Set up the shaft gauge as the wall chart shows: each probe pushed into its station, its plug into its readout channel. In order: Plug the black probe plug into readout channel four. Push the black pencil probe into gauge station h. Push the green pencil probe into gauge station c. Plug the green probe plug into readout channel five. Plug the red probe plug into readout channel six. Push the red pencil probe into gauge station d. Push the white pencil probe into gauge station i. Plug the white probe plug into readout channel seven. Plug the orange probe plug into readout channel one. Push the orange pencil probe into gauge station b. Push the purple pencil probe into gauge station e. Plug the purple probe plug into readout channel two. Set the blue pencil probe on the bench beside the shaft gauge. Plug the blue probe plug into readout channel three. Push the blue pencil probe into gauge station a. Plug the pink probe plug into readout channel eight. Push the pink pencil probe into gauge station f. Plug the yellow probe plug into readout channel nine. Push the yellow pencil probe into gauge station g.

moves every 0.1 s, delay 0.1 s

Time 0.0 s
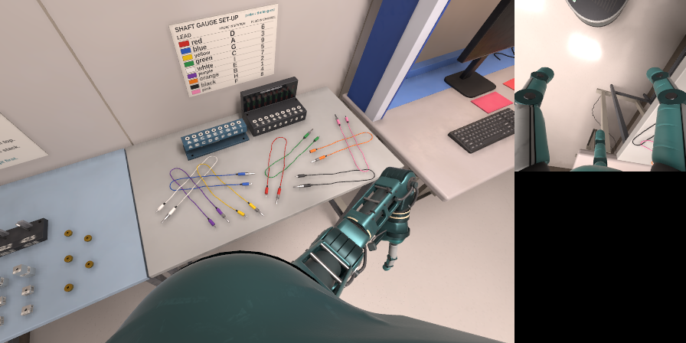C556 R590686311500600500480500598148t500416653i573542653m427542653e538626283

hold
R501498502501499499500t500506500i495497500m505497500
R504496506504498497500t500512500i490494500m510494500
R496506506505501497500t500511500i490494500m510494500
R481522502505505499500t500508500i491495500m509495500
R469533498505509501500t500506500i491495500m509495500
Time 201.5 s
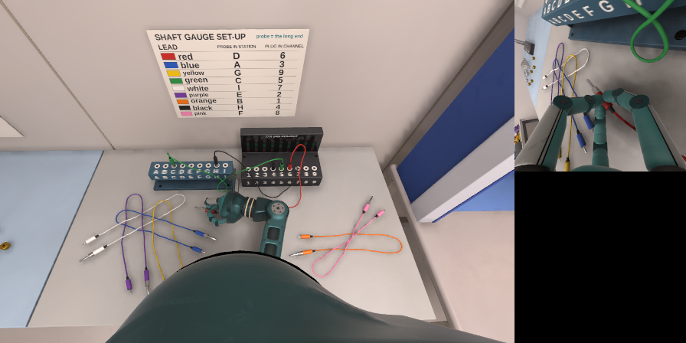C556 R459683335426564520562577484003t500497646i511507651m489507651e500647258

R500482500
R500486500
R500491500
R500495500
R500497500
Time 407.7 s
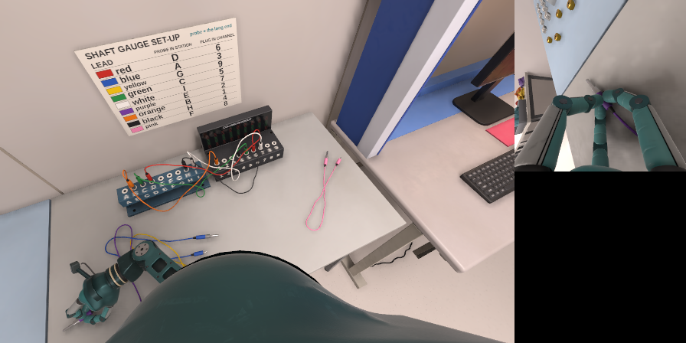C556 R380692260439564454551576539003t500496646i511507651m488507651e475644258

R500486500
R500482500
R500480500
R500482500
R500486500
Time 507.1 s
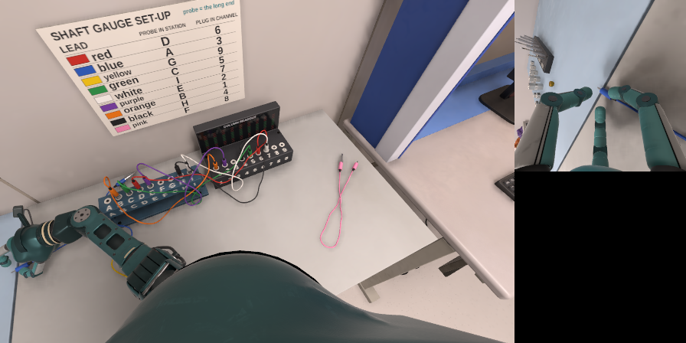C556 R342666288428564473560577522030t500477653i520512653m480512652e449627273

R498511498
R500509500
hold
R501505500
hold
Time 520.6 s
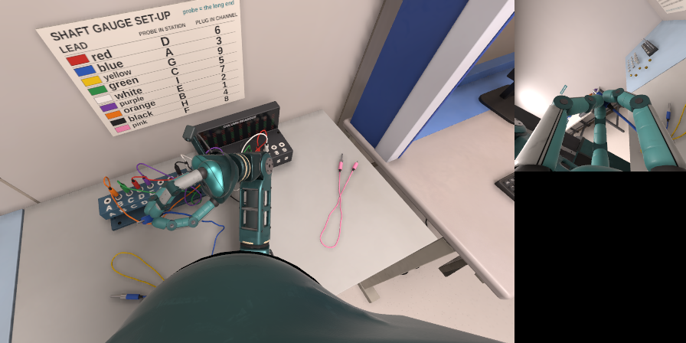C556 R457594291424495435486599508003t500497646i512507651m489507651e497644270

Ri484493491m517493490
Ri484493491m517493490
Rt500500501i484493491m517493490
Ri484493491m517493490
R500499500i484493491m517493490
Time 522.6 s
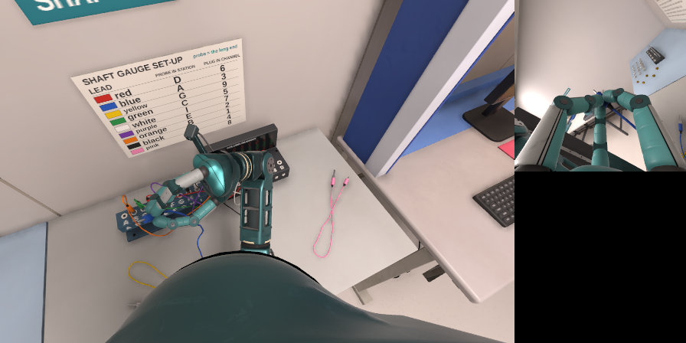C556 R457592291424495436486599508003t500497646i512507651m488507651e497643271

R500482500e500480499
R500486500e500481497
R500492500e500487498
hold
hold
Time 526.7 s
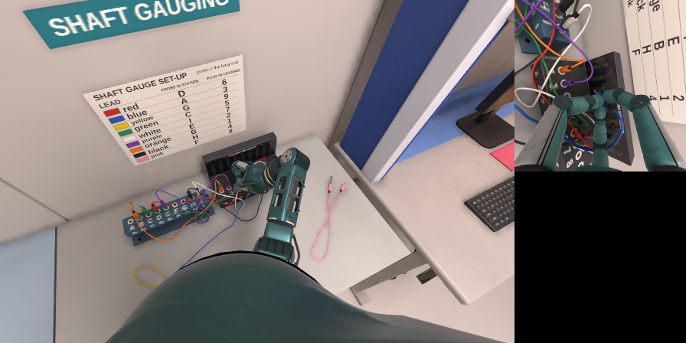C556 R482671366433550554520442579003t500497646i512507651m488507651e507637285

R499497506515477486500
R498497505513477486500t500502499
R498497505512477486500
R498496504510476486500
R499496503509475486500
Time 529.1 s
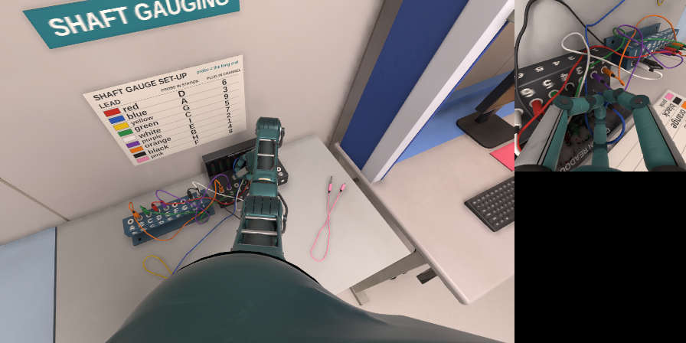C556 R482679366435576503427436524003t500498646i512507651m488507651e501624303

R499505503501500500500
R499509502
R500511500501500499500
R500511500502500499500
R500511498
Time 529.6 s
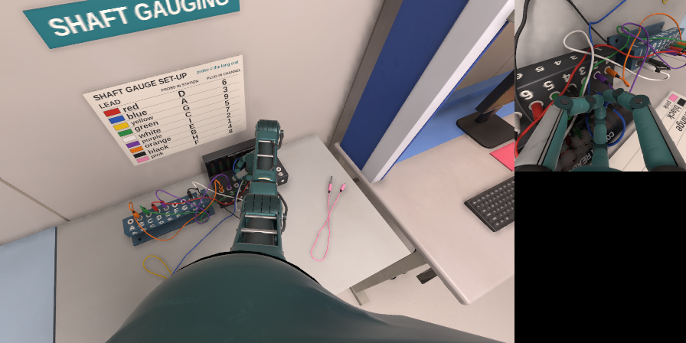C557 R482683367435576504426436523003t500498646i512507651m488507651e501624303

R501509498
R501506498
R501503499
Rt500501500
R500501499
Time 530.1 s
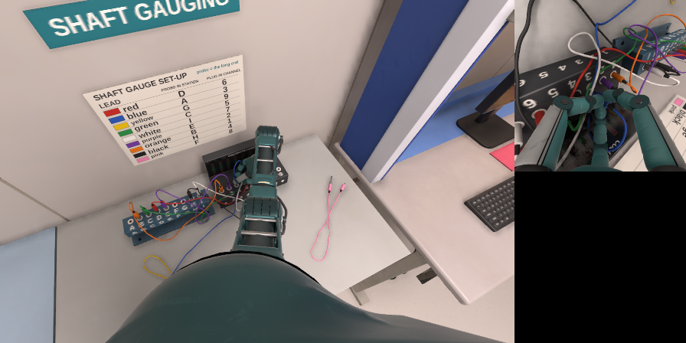C557 R482686366435576504426436522003t500498646i512507651m488507651e501625302

hold
R500500500t500502499i483490490m517490490
hold
hold
hold
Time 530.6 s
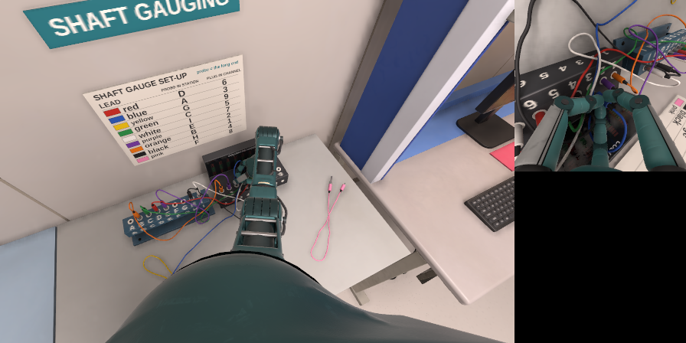C556 R482687366436576504426436522002t500498647i511507651m489507652e501625302

R500501500
R499503500499500501500
R499504500
R500504500
R500504500
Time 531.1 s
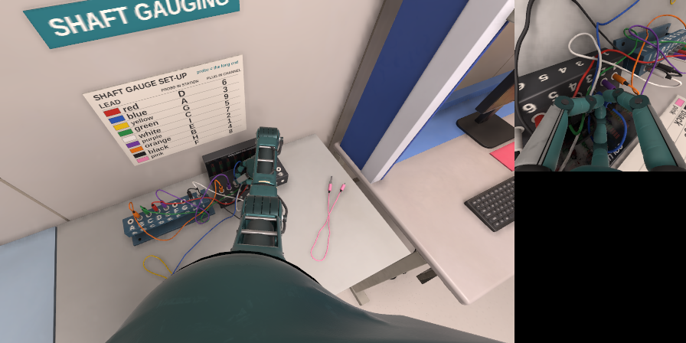C557 R482688366435576504427436523002t500498647i512507652m489507652e501624303

R500504500
R500504500
R500504500
R500504500
R500504500
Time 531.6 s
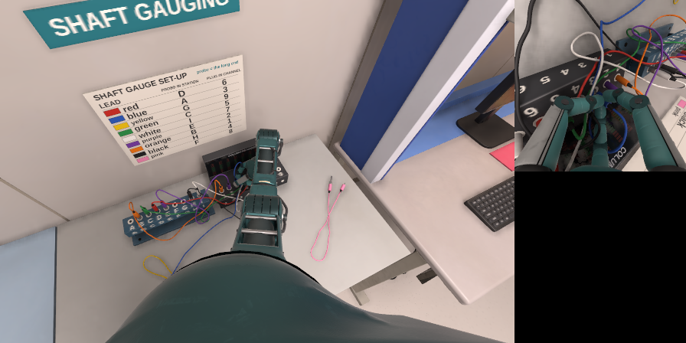C556 R482690366435576504427436523002t500498646i512507651m489507652e501624303

R500504500
R499505499
R499505499
R499505500
hold
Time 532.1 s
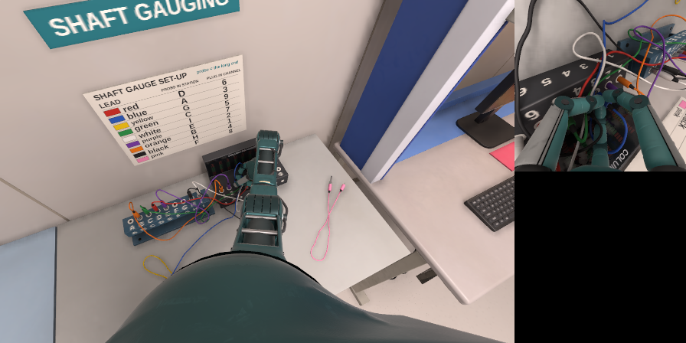C556 R482691366435576504427436523002t500498646i511507651m489507652e501624304

hold
R499503499
hold
hold
R499501499t500497501i489493493m512493493
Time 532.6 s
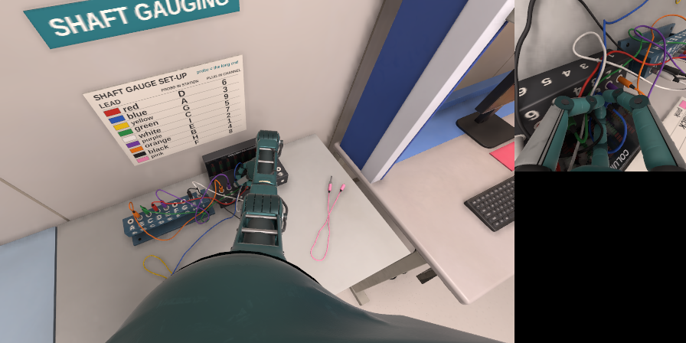C556 R482691366435576504427436523002t500498646i511507651m488507652e501624304

R499500499499500499500t500488504i499499498m502499498
R499499500500499494500t500482506i506503501m495503501
R498498500501499490500t500483505i507504501m494504500
R497497499502499488500t500487504i506504502m494504501
R497498499502499488500t500491503i503502501m497502501
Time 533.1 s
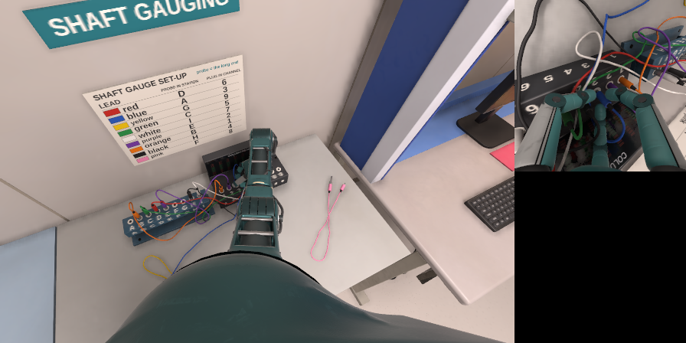C557 R481690366445583504419445521023t500480652i518510652m483510652e498625302

R496498500501499488500t500493502
R496498501501500488500t500496501i499500500
R495498502502500488500
R494498501502499489500t500500501m501500499
R496499500501499493500t500501500
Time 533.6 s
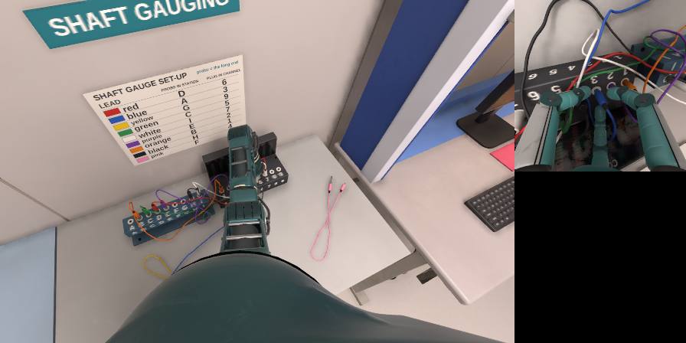C557 R479689366465593507409464519028t500474654i518510653m482511653e491626300

Rt500502499
R500500501t500503499
R500500501t500503499
hold
Rt500502499
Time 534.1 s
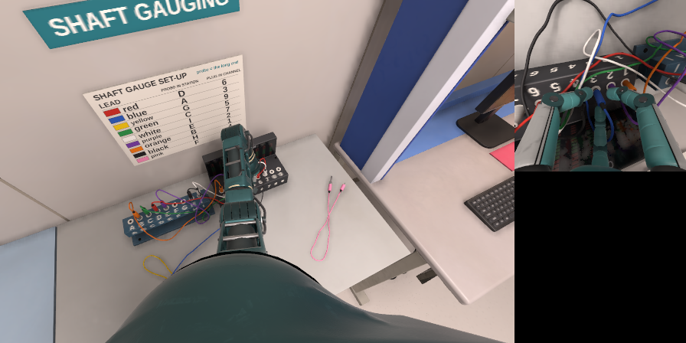C556 R479689366466594507408466518024t500479652i517510653m482510652e490626300

Ri501501499
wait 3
Rt500502501i500500501m502499501
Rt500504500i498499501m504498500
Rt500504500i497498501
Rt500505500i496498500m505497500
Rt500504500i495497500
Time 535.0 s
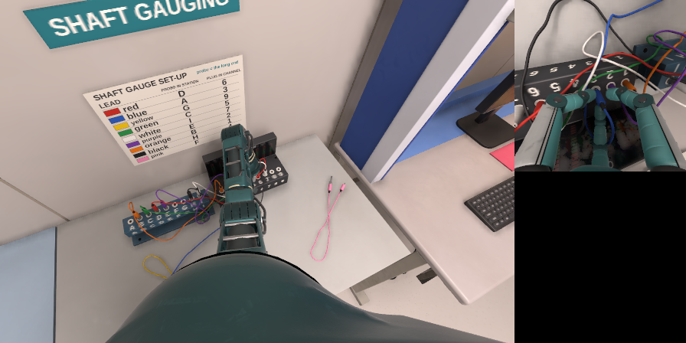C556 R479689366466594507408466518016t500484652i515509653m486508652e490626300

Rt500504500i495497500m504498500
Rt500499500i496497500m501499500
Ri495497500
Rt500512494i486492491m516491491
Rt500523487i474485479m528484479
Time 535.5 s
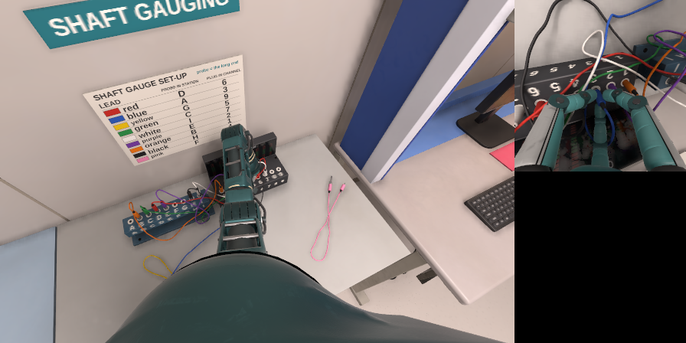C556 R479689366466594507408466518009t500486652i510506653m488507653e490626300

Rt500523487i474485479m528484479
hold
hold
R499503500
R500507499
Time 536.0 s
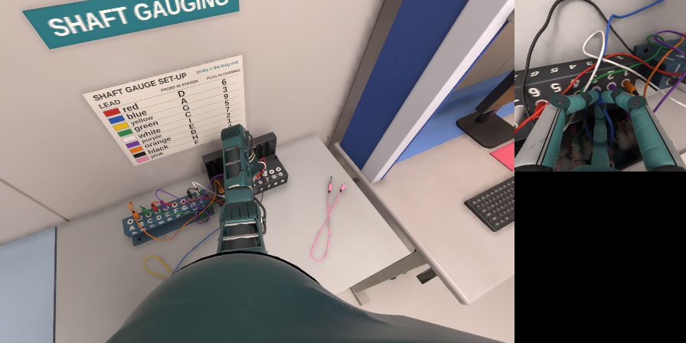C556 R479690367466594507408466518007t500488652i509505652m489506652e490626300

R500511499t500523486i473485478m529483477
R500514499t500525484i470483474m532482473
R499516499t500528482i468481471m535480470
R499517499t500529481i466481469m536479468
R499515500t500528481
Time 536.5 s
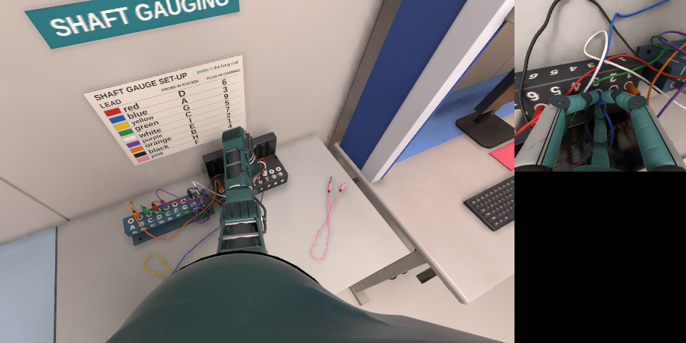C556 R479692368466594508408465518006t500489651i509505651m489506652e490626302

hold
hold
R499511500
R499507500
R499505500
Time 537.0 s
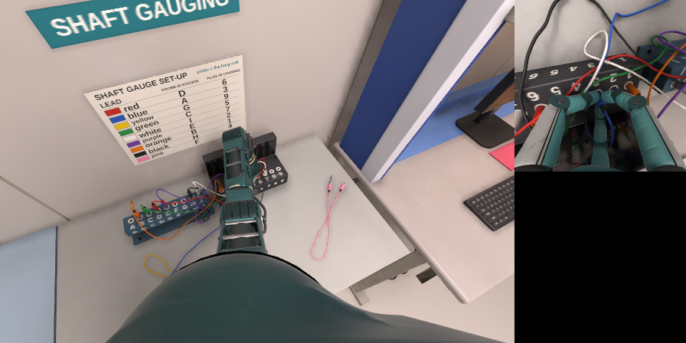C556 R479692367466594507408465518006t500489650i509505651m489506652e490626302

R499502500
R499500500
R499500500
R499499500
hold
Rt500526484i469482473m534481471
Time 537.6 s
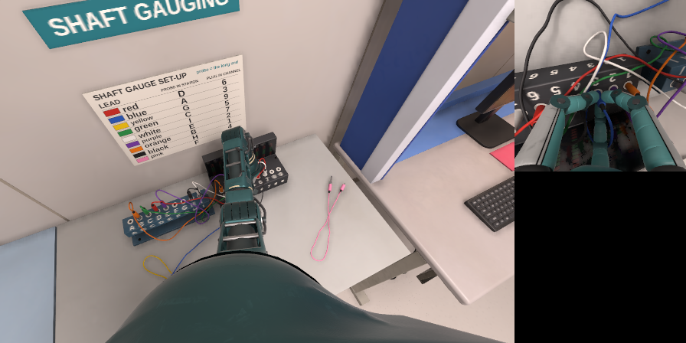C557 R480691366467594507408466518007t500488651i509505651m489506652e490626300

R500499500t500527483i468481472m535480470
Rt500528481i467481469m536479467
Rt500526483i469482472m534481471
Rt500523486i472484477m530482476
Rt500516490i479488484m523487483
R500500500t500502498i495497496m507496495
Rt500492501i507504501m494503500
Rt500491501i509505501m493504500
Rt500491502i509505501m492504501
Rt500493502i505503501m496502501
R501499499i501501500
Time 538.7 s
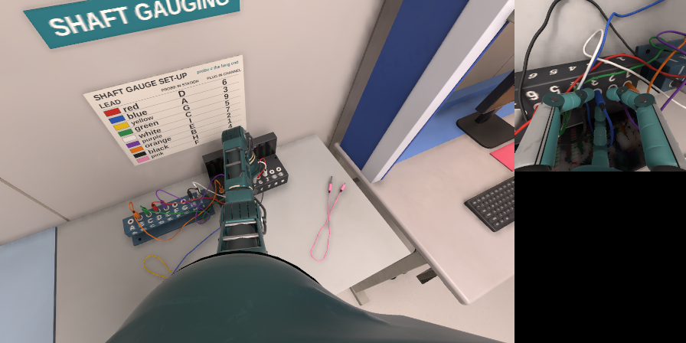C556 R479691366466594507408466518025t500480652i518510652m482510652e490626300

R501496499
R503490499
R504484499t500499500
R505480500
R505480500t500501500
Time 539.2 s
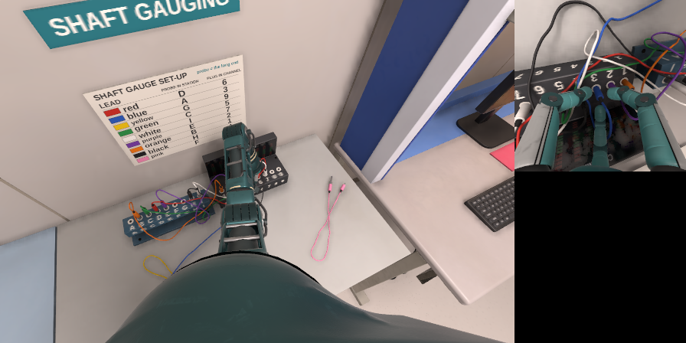C556 R481685366466594507408466518027t500476653i518511652m482511653e491627299

R503484500t500502500
R501491500
R500496500t500502499
hold
hold
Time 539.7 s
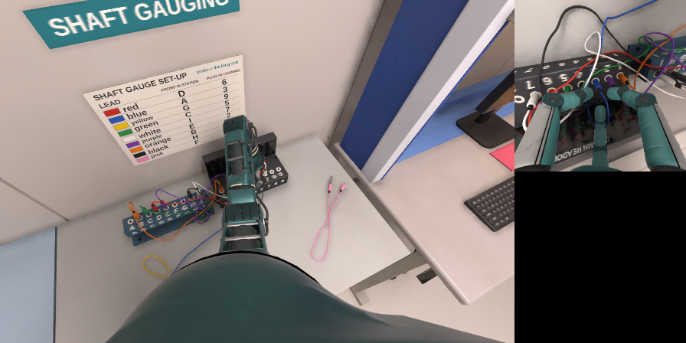C556 R482680366466594507408466518025t500479652i518511652m482511653e491627300

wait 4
R499493498501502501500t500497500i502501500m498501500
R498487497503505503500
R497490494505509507500
R496497491507512510500
R495500487508515511500
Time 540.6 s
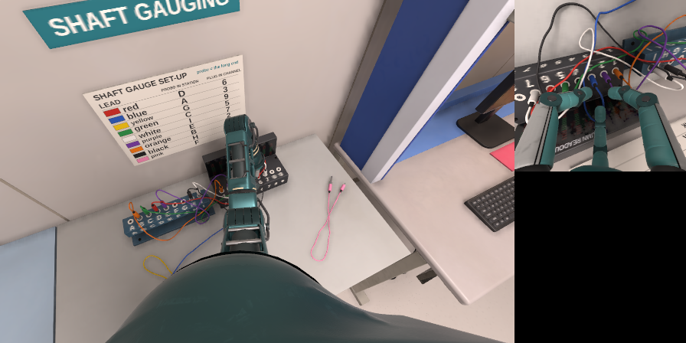C557 R481676364461591516413458525030t500476652i520512652m480512653e493632294

R494500485508516512500
R493500482508516513500
R492499480507517514500
R492497476505517514500
R492496473504517513500
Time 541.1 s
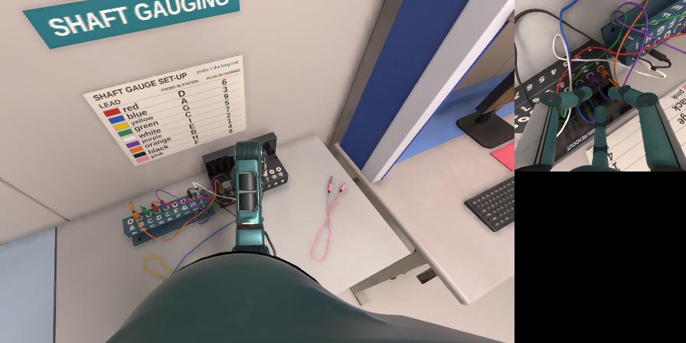C557 R477676355450576542436435541030t500476652i520512652m480512653e496643274

R490497471502517513500
R488499469499518513500
R487501468496518513500
R485504467494517512500
R484509469491516511500
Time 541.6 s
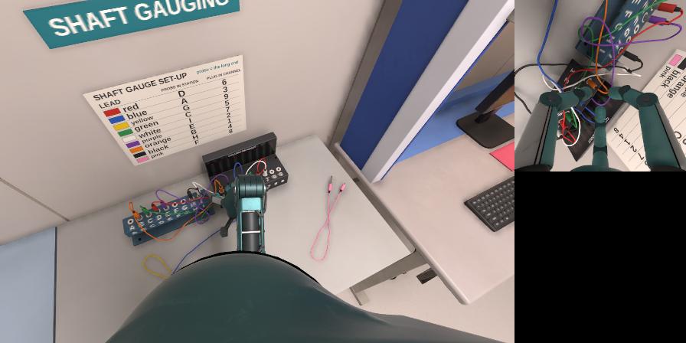C556 R471674339451565558470425559030t500476652i520512652m480512653e496648253

R483513472488515511500
R481516474486514510500
R481518476484513508500
R481520478483512507500
R481520479482511507500
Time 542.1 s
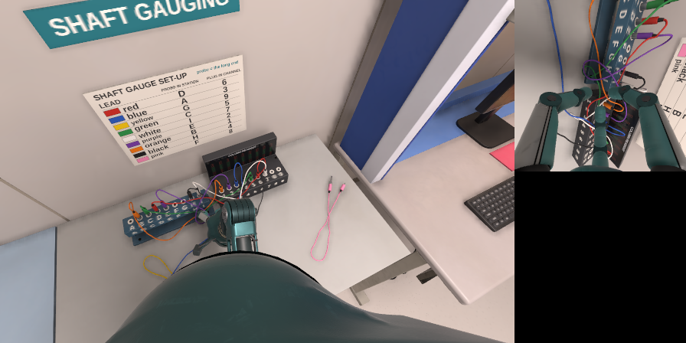C556 R461683324456571555501440580030t500476652i520512652m480512653e496648244

R480519480481510507500
R481517481481510506500
R481514483481510505500
R480511485480510504500
R481508487480509504500
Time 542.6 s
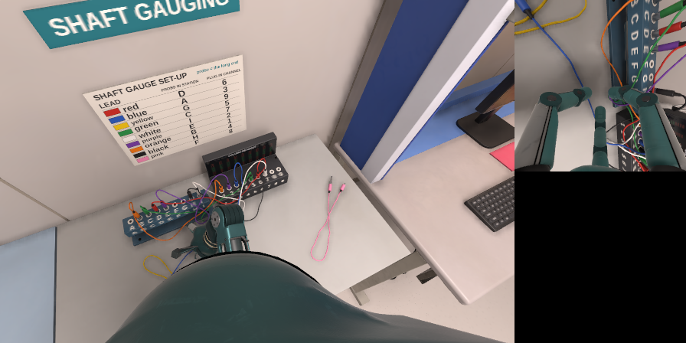C556 R451692314457582538522468592030t500476652i520512652m480512653e496648245

R481507487480509505500
R483505487480509504500
R484503487480508504500
R486501487479507504500
R488502486479507503500
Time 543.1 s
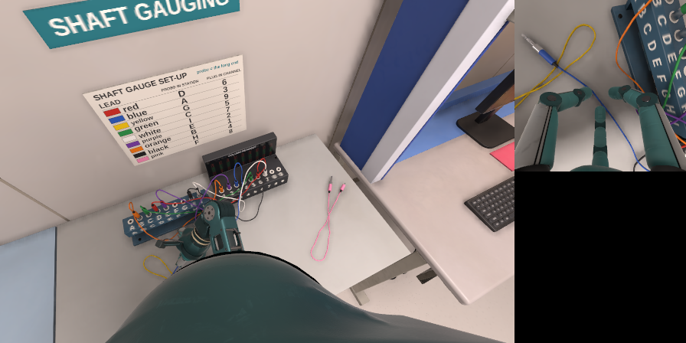C556 R440695305455589510540510591030t500476652i520512652m480512653e493648253

R490501485479506503500
R492501485479506503500
R493499485479506503500
R493499484479506503500
R494498485478505502500
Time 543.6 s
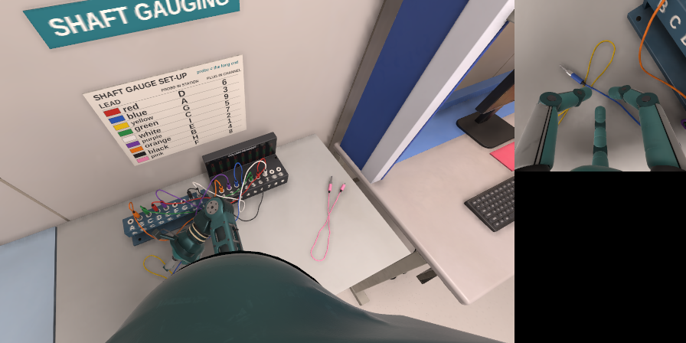C557 R436695297451585483548543576030t500476652i520512652m480512653e492647257

R495497486479505502500
R497498488481504502500
R498499490483503502500
R498502492487503502500
R498506494490502501500
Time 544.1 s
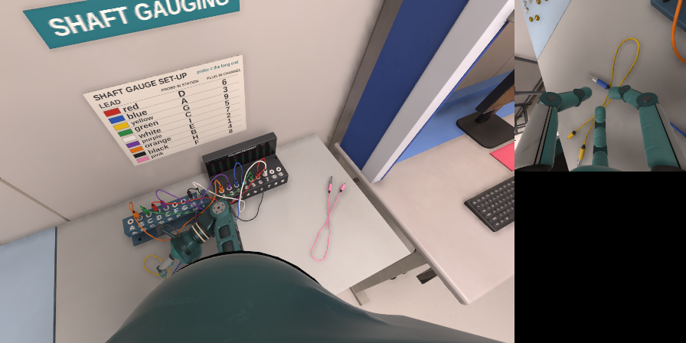C556 R433694289445571456552570549030t500476652i520512652m480512653e491646262

R499508497494501500500
R500508499
R500506500
R500502500
hold
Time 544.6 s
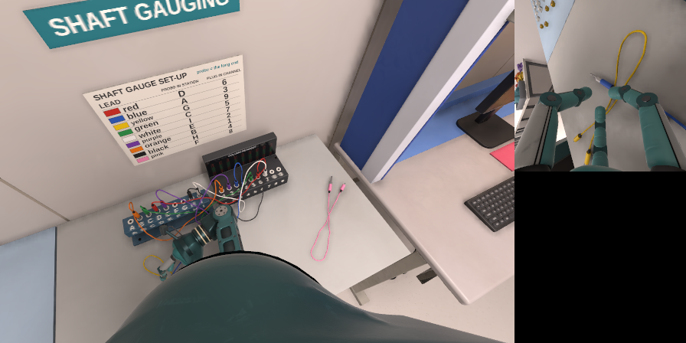C557 R433698287444567452552574543030t500476652i520512652m480512653e491646264

hold
hold
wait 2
R492506495499498501500
R484511491499496502500
R481513490499496503500
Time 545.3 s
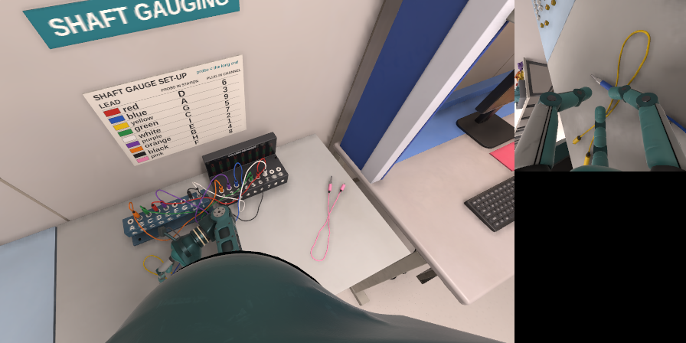C556 R429700285444566450550575544030t500476652i520512652m480512653e489645266

R482513491499497503500
R487513493499498502500
R494512495
R498511498
R500509500
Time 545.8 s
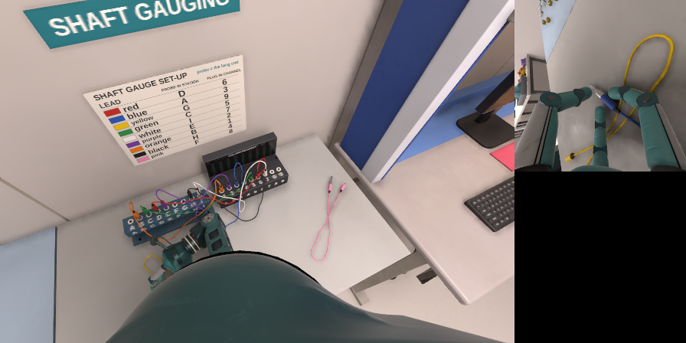C556 R424707281444564447546577544030t500476652i520512652m480512653e484642272

R502505502
R503504502
R502504502i502501501m497502501
hold
R501503501i504502502m495503502
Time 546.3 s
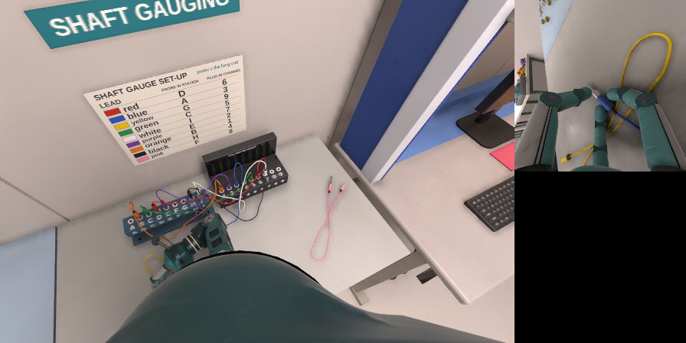C556 R424707283444563447546577544026t500476652i517510651m483510651e484641275

hold
Ri505503502m494504502
Ri506503503m493504503
hold
Ri507504503m492505503
hold
Ri508505502m491505503
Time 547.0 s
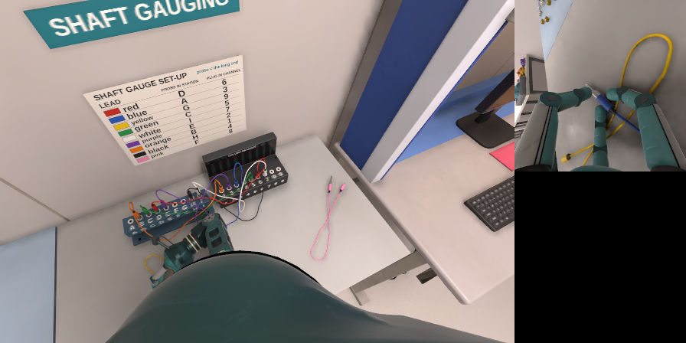C556 R424707283444564447546577544026t500476652i517510652m483510651e483641275

Ri509505502m490506503
Ri509505503
Ri509505503
Ri509505503m489506504
Ri509505503
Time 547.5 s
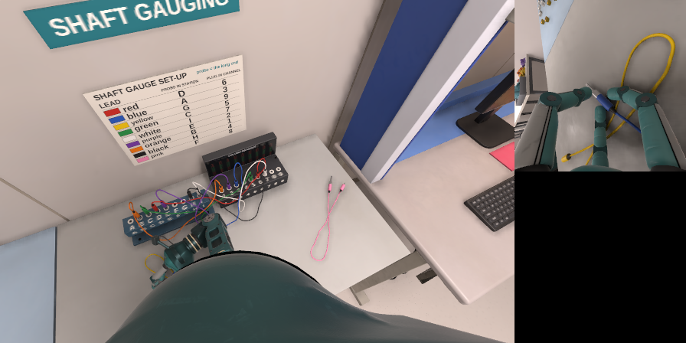C556 R424707283444563447546577544027t500476652i519511652m482510651e483642275

Ri510506503m489507504
hold
Rm488507504
Ri510506503
Ri510506504m488507504
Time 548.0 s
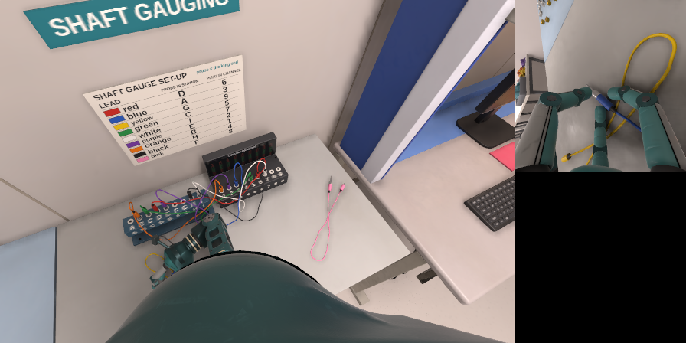C556 R424707283444563447546577544028t500476652i520511652m481511652e483642275

hold
Rm487507504
Rt500502500i503502502m496502502
Rt500508501i494497501m505497501
Rt500511500i490494500m510494500
Rt500504500i497498499m503498499
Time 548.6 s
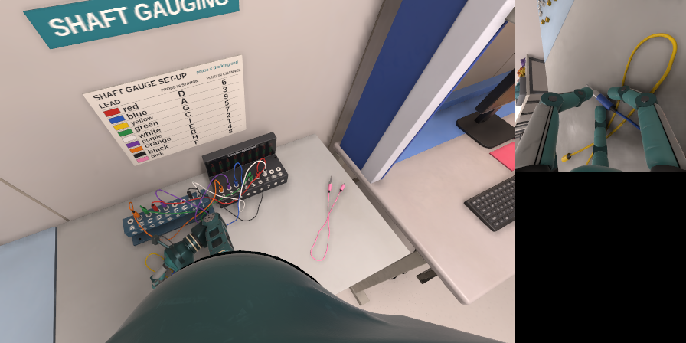C556 R424707283444564447546577544021t500481653i517510653m484509653e483642275

Rt500505498i493496497m507496497
Rt500509495i487492493m513493493
Rt500514493i481489489m518489489
Rm518490490
Rt500505498
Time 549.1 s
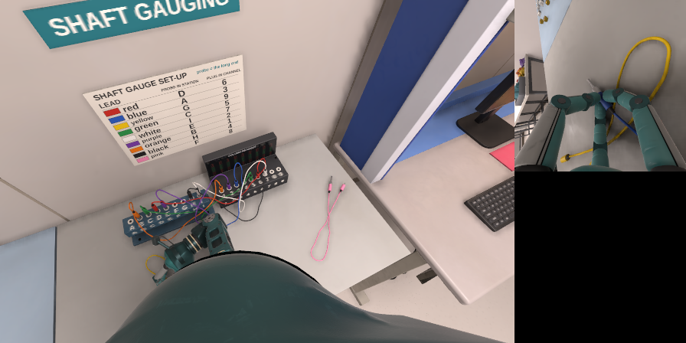C556 R424708283444564447546577544004t500496647i512507652m488507652e484641275

hold
hold
hold
hold
hold
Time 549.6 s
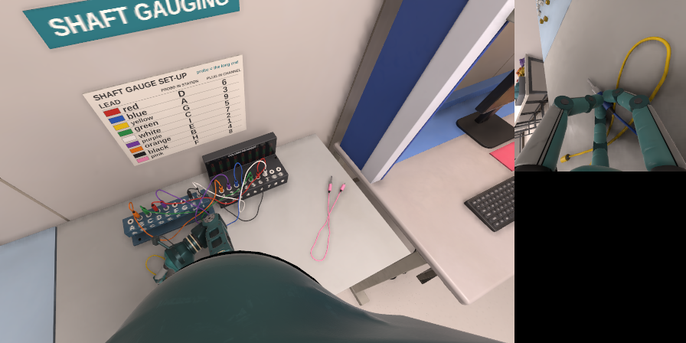C556 R424708283444564447546577544003t500497647i512507652m489507652e484641275

R500497499
R500492499
R500488500
R500486500
R500483500
